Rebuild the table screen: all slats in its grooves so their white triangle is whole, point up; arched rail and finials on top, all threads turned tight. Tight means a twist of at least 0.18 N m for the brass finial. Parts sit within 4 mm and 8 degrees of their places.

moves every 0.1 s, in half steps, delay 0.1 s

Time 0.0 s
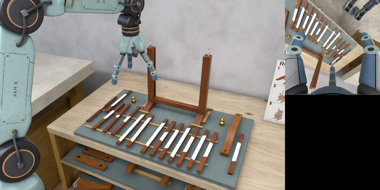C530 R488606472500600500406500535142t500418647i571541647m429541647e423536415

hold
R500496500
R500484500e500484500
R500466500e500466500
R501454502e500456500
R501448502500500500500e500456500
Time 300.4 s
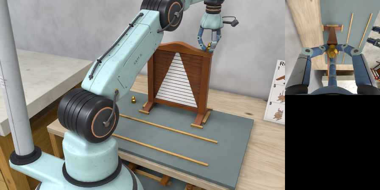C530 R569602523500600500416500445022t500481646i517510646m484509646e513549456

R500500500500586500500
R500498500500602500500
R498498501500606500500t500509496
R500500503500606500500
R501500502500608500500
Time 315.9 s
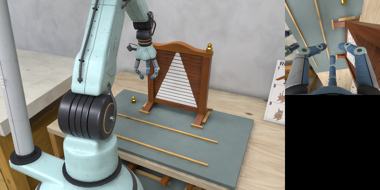C530 R497638530504600505585494553037t500473647i523513646m477514646e478530457

R426572551496434501500
R430574557496436501500
R438576564497438502500
R460580573497440502500
R488578581498446501500
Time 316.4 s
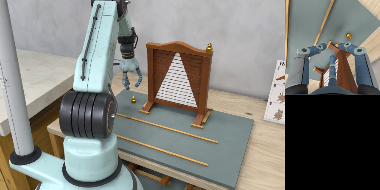C530 R479656543502600502543497590037t500473647i523513646m477514646e473544471

R514572585500452503500
R533564580500458503500
R532554556501472502500
R520542530503486500500
R510522513
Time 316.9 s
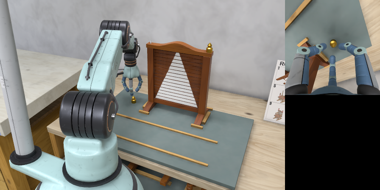C530 R482675564500600500502500600037t500473647i523513646m477514646e474576485

hold
hold
R502500499500500500500
hold
R500500500
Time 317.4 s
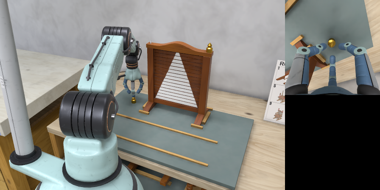C530 R483678565500600501500499600037t500473647i523513646m477514646e475580486

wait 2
R499514498
R498528497
R499536498
R500538500
R500534500
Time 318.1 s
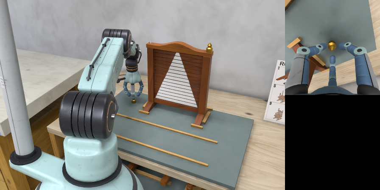C530 R483684565500600501500499600037t500473647i523513646m477514646e475585487

R500526500
R500516500
R500508500
hold
Rt500505500i496497500m504497500
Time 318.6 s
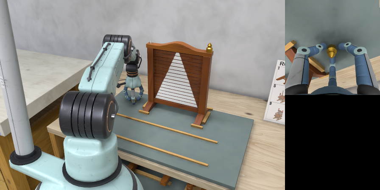C530 R483689565500600501500499600037t500473647i523513646m477514646e475588487

hold
Rt500505500i496497500m504497500
Rt500505500i496498500m504498500
Rt500505500i496498500m504498500
Rt500500499i496498500m504498500
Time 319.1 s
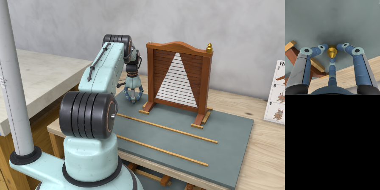C530 R483689565500600501500499600026t500479647i518510647m481511647e475588487

Rt500499500i500500499m504497500
Rt500505498i496497498m504498498
Rt500510497i491495496m508496496
hold
Rm507495496
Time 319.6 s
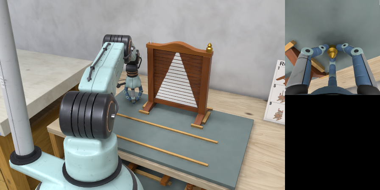C530 R483689565500600501500499600021t500482646i517510646m484510647e475588487

Ri492494496
hold
hold
R498480494
R492456486500496500500
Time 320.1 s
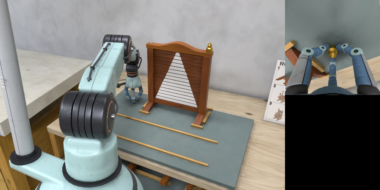C530 R483689565500600500500500600021t500482647i516510646m484510646e475586487

R480434463500480500500
R466424435499460498500
R468414424500442500500t500509496i490492495m508493495
R478410427498430501500t500510496i489492494m510493495
R493404440497424500500t500510495m510492494
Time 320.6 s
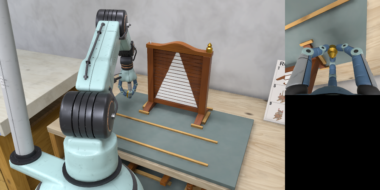C530 R477671553500600501473499596021t500482647i516510646m485509646e472560480

R506400455497420500500
R516398465498418501500i489492494
R523398470498416501500
R526398478497416500500
R530398483499416498500
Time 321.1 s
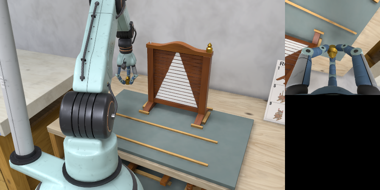C530 R479642539500600501410499544020t500481646i516509646m485509646e473534463

R531400484500416500500
R531400484498416501500
R535400486499418498500
R536398491500420500500
R540398500500422500500
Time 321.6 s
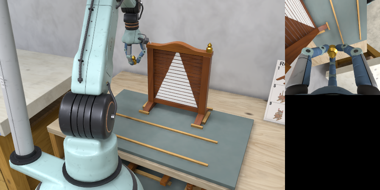C530 R487617535500600501404500474020t500481646i516509646m485509646e475526454

R547404512500426500500
R551438542499434498500
R553474568499442498500
R538500564500462500500
R524504545500482500500i489491494m509492495
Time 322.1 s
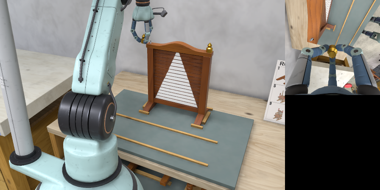C530 R500596543500600500440500420020t500481646i516509646m485509646e480531459

R510502520500494500500
hold
R500500500
hold
hold
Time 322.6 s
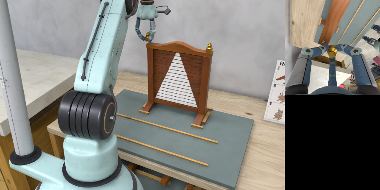C530 R503597549500600500447500415020t500481646i516509646m485508646e482539465

hold
hold
R504500509502500499500
R510502517
R514506525
R516506528
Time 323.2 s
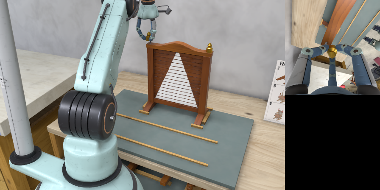C530 R505597551500600501447501415020t500481646i516509646m485508646e483541467

R511504522500502500500
R507504512
R504504505
R501504502
R500504500
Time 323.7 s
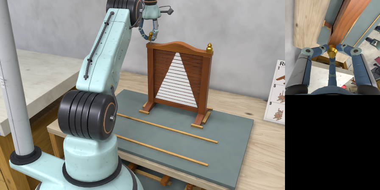C530 R507599555500600501446501416020t500481646i516509646m485508646e485550472

R500506500
R500506500
R500506500i490491494m508493496
R500506500
hold
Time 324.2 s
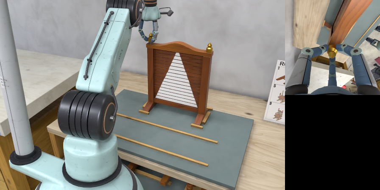C530 R507600556500600501446501416021t500481646i516509646m484509646e485550472

hold
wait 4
R500504500
R500508500
R501508502
R501506502500508500500
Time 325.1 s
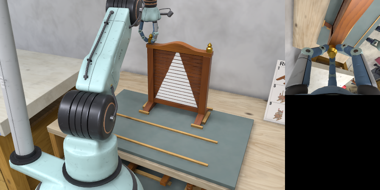C530 R507602555500600501446501416021t500481646i516509646m484509646e485549472

R501504502500546500500t500511495m508492495
R501504502500586500500
R501504502498604501500
R501502502498608501500
R501504502500608500500
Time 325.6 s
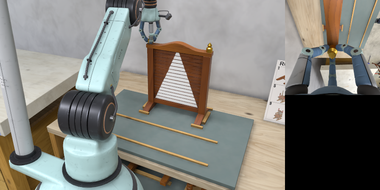C530 R507602556500600501411500455020t500482646i516509646m484509646e485550472

R501504502500608500500
R501504502500608500500
R501504502498610501500
R501504502498608501500
R503504500500608500500
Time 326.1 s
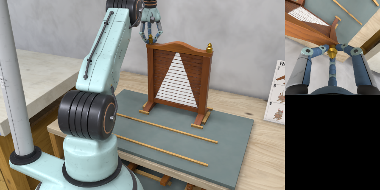C530 R507602556500600501415500552020t500482646i517509646m485509646e485550472

R502504499500608500500
R500504500500608500500
R501504502500608500500
R501504502500608500500
R500504500500608503500
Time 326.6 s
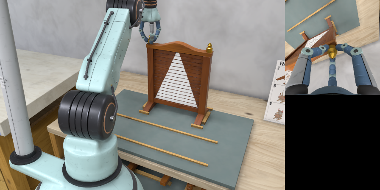C530 R507602556500600501500499600020t500481646i517508646m485509646e485550472

R500504500500606503500
R500504500500608500500t501511496m507491496
R500504500500608500500
R500504500500608500500
R500504500498608501500
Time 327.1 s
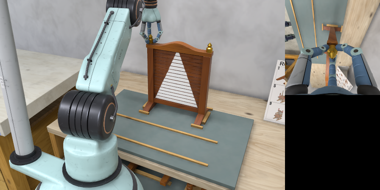C530 R507602556500600501585500552020t500481646i516508646m484509646e485549472

R500504500498606501500
R500504500500606500500
R500504500500608500500
R498504501500610500500
R500504503498608501500
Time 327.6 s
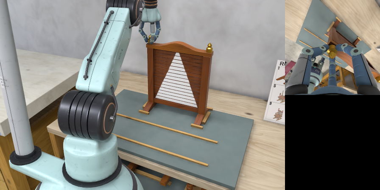C530 R507602555500600501584501446020t500481647i516508646m484508646e485549472

R500504503498606501500
R501504502499608498500
R500504500499600498500
R501504502500562500500
R501504502
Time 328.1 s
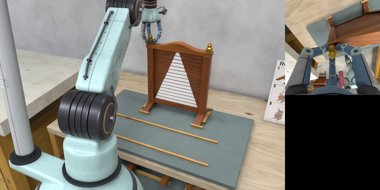C530 R507602555500600501505501400020t500482647i516509646m484508646e485549472

hold
hold
Rt500505498i495496498m504495498
Rt500499500i499500500m501500500
Rt500498500i502501500m498501500
Rt500497500i503501500m497501500
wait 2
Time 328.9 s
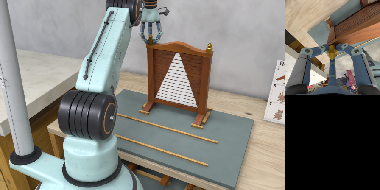C530 R507602555500600501501501400025t500479647i518510646m482510647e485549472

Rm499500500
hold
R500500500500476500500t500493500i505503500m494504500
R500500500500434500500i506504500
R500498500500404500500
R500498500500394500500
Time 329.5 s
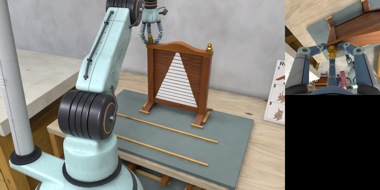C530 R507602556500600501534501406039t500472647i523513646m476513647e485549472

R502498499500394500500
R503498500500394500500
R501498502500392500500
R501500502500392500500
R500500500500394500500
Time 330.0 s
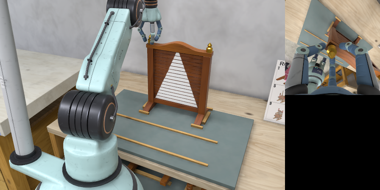C530 R507602556500600501595500470042t500471647i525514646m475514647e485550472

R500498500500394500500
R498498501500392500500
R500500503500394500500
R500500503500394500500
R498500501500392500500
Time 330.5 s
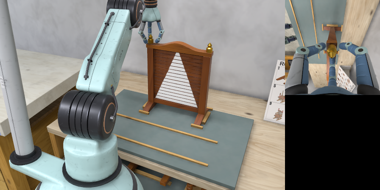C530 R507601556500600500576500565042t500471647i525514646m475514647e485551473

R497498500500392500500
R499498498500392500500
R499500498500394500500
R500500500500394500500
R498500501500394500500
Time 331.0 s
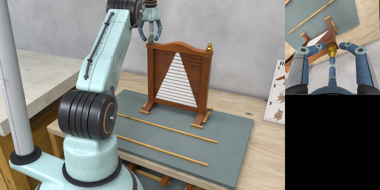C530 R507601556500600501474499597042t500471647i525514646m475514647e485551473

R497500500500394500500
R499500498500394500500
R499500498500394500500
R499500498500394500500
R500500500502394499500
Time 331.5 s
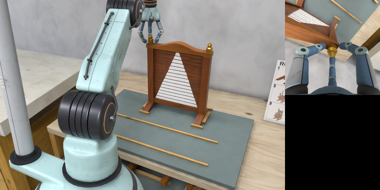C530 R507601556500600500408500539042t500471647i525514646m475514647e485550473

R502502499502394499500t500502499i499499499m502499499
R500502497500392500500t500505498i494497498m507497498
R502500499500392500500t500501500i499500500m502500500
R500500500500392500500t500503499i496498499m504498498
R500500500500418500500t500502501i499499501m502499501
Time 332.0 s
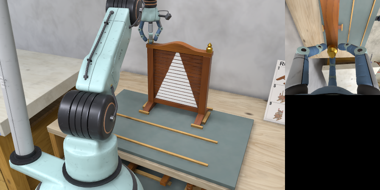C530 R507601555500600501419500442034t500474646i522513645m479512646e485549472

R500500500500460500500t500503501i498499501
Rt500503501i498499501m502499501
Rt500504500i497498500m503498500
Rt500505500i496498500m504497500
Rt500505500i496498500m504498500
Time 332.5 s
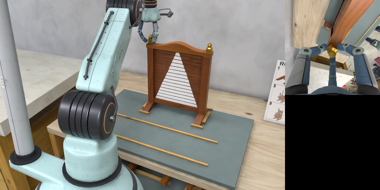C530 R507601555500600500446500416028t500478647i519511646m482511646e485550472

Rt500499500i497498500m504498500
Rt500502499i499499499m502499499
Rt500507497i494496497m506496497
Rt500511496i490494495m510494495
R500500500500524500500t500511495i488493494m512493494
R500500500500568500500
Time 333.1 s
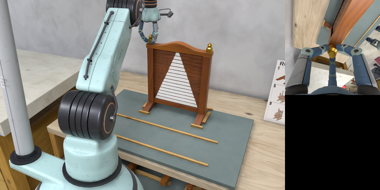C530 R507601556500600500444500417021t500481647i517509646m485509646e485550472

R498500501500598500500
R498500501500606500500i488495494
R498500501500606500500m510492494
R498500501500608500500
R498500501500606500500
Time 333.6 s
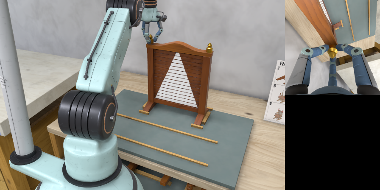C530 R507602556500600501400500495021t500481646i517509646m485509646e485549472

R498500501498606501500
R500500503498608501500
R500500503500606500500
R501500502500606500500
R501500502500606500500
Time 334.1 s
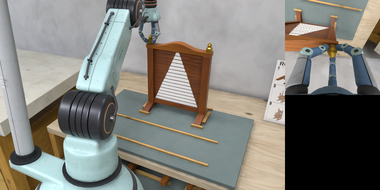C530 R507602556500600500451500587021t500481646i517509646m485509646e485551473

R501500502500608500500
R501500502500608500500
R501500502500608500500
R501500502500606500500
R501500502500608500500
